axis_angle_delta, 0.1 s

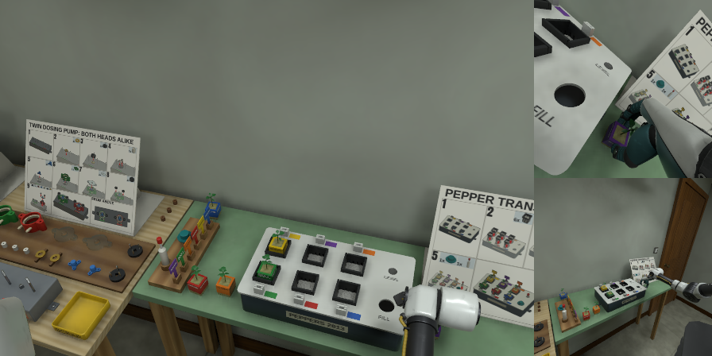R 512 -579 43, 0 0 -100, 97 -25 0, 34, tips 15 22 124, 24 71 125, 6 71 125, -10 40 61, -21 40 55. Base. Camera -128 -264 997, 78 6 -63, 3 -100 -6

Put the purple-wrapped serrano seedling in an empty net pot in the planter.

position: 0.0 0.0 0.1; gripper: 1.9; thumb: 0.1 1.1 -0.2; index: -0.1 -0.5 -0.1; middle: 0.0 -0.5 -0.1; ring: 0.0 0.0 -0.2; little: 0.0 0.0 -0.1
base: 0.0 0.0 0.0
